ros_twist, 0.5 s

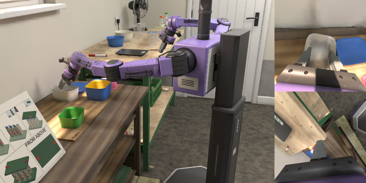R 437 -250 983, 41 9 -91, -90 20 -39, 0. L 775 295 839, 59 5 -81, 8 -100 0, 59. Base. Camera -513 1414 1411, 53 -77 -35, -83 -56 -1

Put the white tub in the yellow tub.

right_twist: {linear: {x: 0.000, y: 0.000, z: 0.000}, angular: {x: 0.00, y: 0.00, z: 0.00}}
right_gripper: {position: 0.000}
left_twist: {linear: {x: 0.000, y: 0.000, z: -0.045}, angular: {x: 0.00, y: 0.00, z: 0.00}}
left_gripper: {position: 0.059}
cmd_vel: {linear: {x: 0.000, y: 0.000}, angular: {z: 0.000}}
